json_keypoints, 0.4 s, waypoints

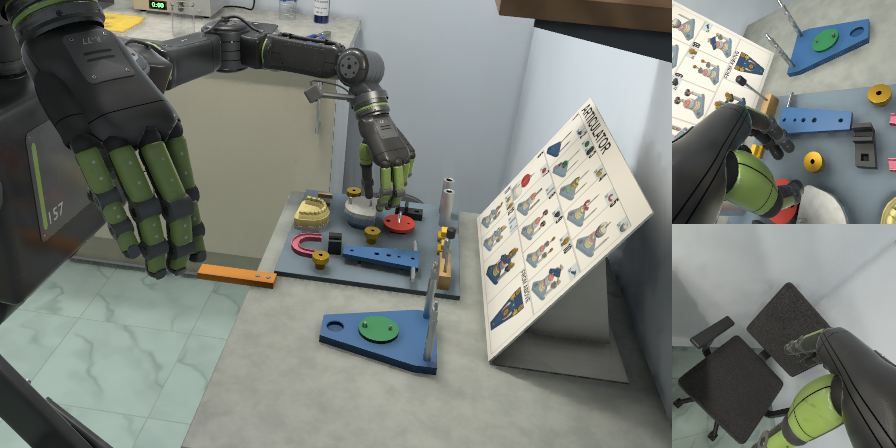R 356 -308 379, 0 0 -100, 86 -51 0, 96, tips 15 -12 123, 21 106 124, 4 106 125, -13 107 122, -28 104 102. L 449 347 89, 1 0 -100, -68 73 -1, 30, tips 15 -25 124, 23 -70 125, 6 -70 125, -10 -40 65, -21 -39 59. Base. Camera 583 -726 645, -16 85 -49, 97 22 7
{"right": {"points": [356.4, -307.9, 499.2, 306.4, -278.6, 379.1, 406.5, -337.3, 379.2], "thumb": [15.0, -12.0, 123.1], "index": [21.1, 105.7, 124.2], "middle": [4.0, 106.2, 125.3], "ring": [-12.5, 106.7, 121.6], "little": [-28.1, 104.4, 102.2]}, "left": {"points": [448.0, 347.4, 209.1, 432.3, 364.9, 88.9, 466.3, 328.8, 89.4], "thumb": [15.3, -25.0, 123.8], "index": [23.5, -69.5, 124.8], "middle": [6.3, -69.8, 124.9], "ring": [-10.0, -40.3, 65.5], "little": [-21.3, -39.1, 59.0]}, "base": [0.0, 0.0, 0.000]}

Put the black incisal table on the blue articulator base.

{"right": {"points": [356.0, -307.6, 499.3, 306.1, -278.4, 379.3, 406.2, -337.0, 379.4]}, "left": {"points": [423.5, 463.1, 189.8, 404.7, 481.8, 69.8, 443.2, 444.7, 69.9], "thumb": [15.4, -22.5, 124.0], "index": [23.4, -70.9, 125.1], "middle": [6.3, -71.2, 125.0], "ring": [-10.2, -39.9, 65.5], "little": [-21.5, -38.7, 59.1]}, "base": [-0.1, 0.0, 0.000]}
